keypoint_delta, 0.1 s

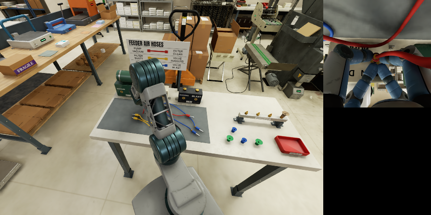R -77 644 719, 7 66 75, -66 -53 53, 14, tips 0 -22 156, 18 0 155, 0 11 152, -9 0 151. Base. Head -27 46. Camera 706, 0 72 69, 100 0 0

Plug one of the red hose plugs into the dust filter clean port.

R500500506490492508509508492t500513494i485500492m500493496r505500497
